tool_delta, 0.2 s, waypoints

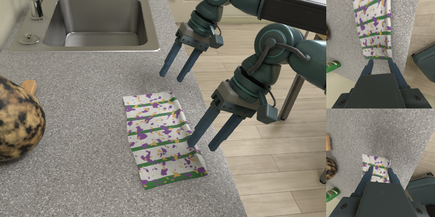R 53 437 650, -39 91 -10, 89 40 22, 44. L 111 436 406, -40 91 -10, 89 41 22, 44. Camera 515, 4 65 76, 100 -6 0

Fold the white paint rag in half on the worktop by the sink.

R501488475500500500500 L500489475499500500500
